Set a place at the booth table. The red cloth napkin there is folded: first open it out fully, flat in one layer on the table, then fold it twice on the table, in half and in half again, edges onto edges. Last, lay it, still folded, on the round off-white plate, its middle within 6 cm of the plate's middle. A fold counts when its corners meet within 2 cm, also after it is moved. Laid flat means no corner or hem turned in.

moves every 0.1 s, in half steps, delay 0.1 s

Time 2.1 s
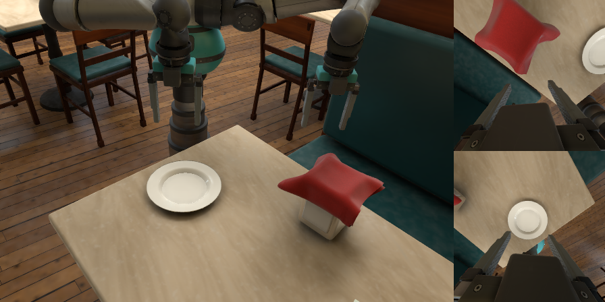C538 R479611412500600501400500506080e417559438 L565616422499600500400499505080e587552485

hold
R506508506500504500500
R517518517500512500496
R532534529500522500500
R545548540500530500494
R551558548500534500500
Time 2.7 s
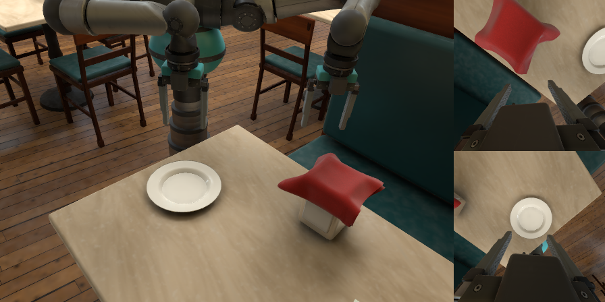C538 R485618417500600501402500520073e420562437 L565616422499600500400499505080e587552485

R554562551500536500500
R554564551500538500500
R552566551498538499497
R546572550499538497500
R539582546501538498500
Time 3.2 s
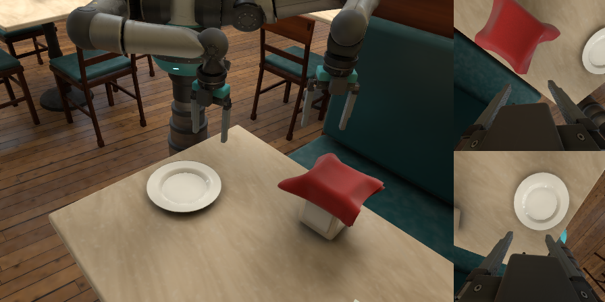C538 R499636431500600500415500552070e431570436 L565616422499600500400499505080e587552485

R530590541500534500500
R521592535500532500500
R511578527501526498500
R506558519501518498500
R504534512500510500500
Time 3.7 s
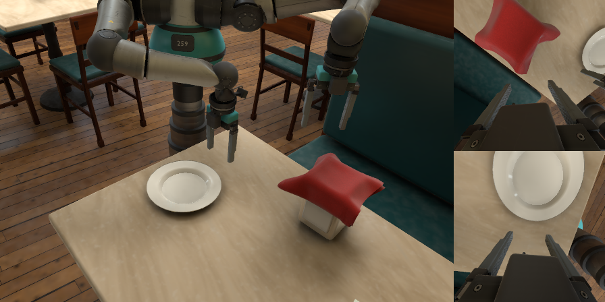C538 R504657440500600500431500573070e438582437 L565616422499600500400499505080e587552485

R502514505
hold
hold
R498500499
R495510496
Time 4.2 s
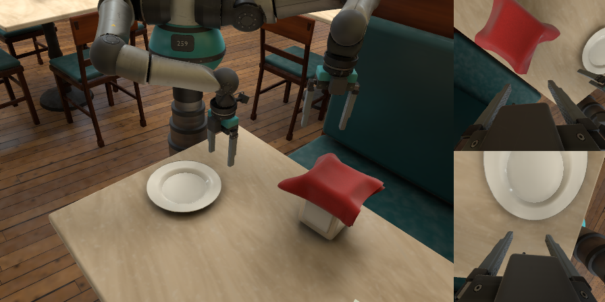C538 R505659441500600500432500574070e438583437 L565616422499600500400499505080e587552485

R493522491
R488534487
R483536483
R480526480
R476512479
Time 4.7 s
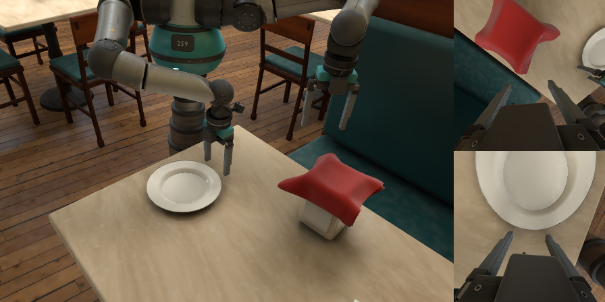C538 R501666437500600500432500574070e436587437 L565616422499600500400499505080e587552485

R473504475
R470500472
R461500460
R452500455
R447500451
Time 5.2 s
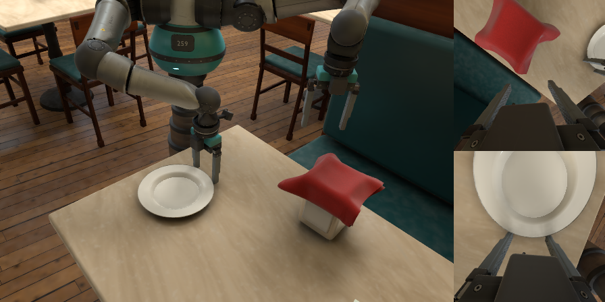C538 R492667429500600501432500574070e427586437 L565616422499600500400499505080e587552485

R446500449497500501500
R448500449
R449498452
R447498451
R447500451
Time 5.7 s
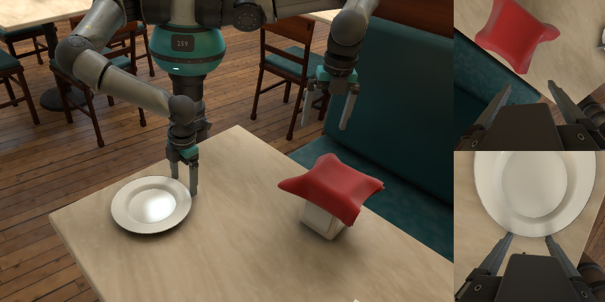C538 R478667416500600500432500574071e417585438 L565616422499600500400499505080e587552485

R450500450
R451500453
R457500459
R464500466
R470498472
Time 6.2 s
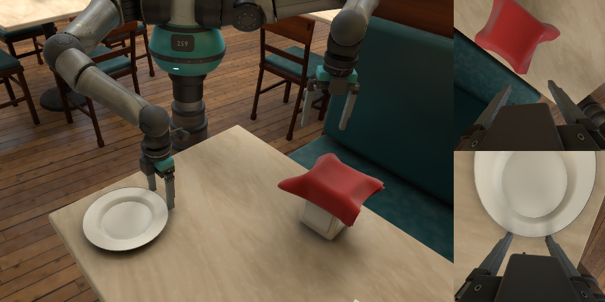C538 R465667405500600500432500574070e411584439 L565616422499600500400499505080e587552485

R473500475
R477500477
R480500480
R487500489
hold
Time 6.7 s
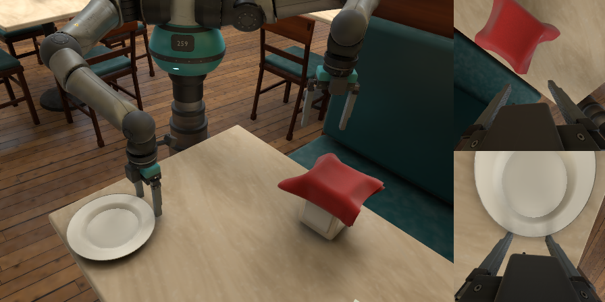C538 R460667399500600500432500574070e409584440 L565616422499600500400499505080e587552485

hold
hold
R506484506
R512466513500500500493
R513450517
R505442517500500500480
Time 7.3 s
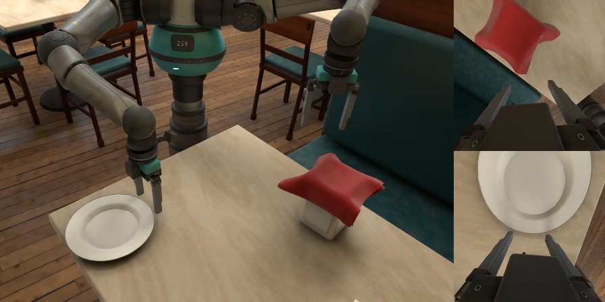C538 R461662401500600500432500574065e408581440 L565616422499600500400499505080e587552485

R491442514
R478448509500500500481
R473452505
R471454504502500501484
R473460503
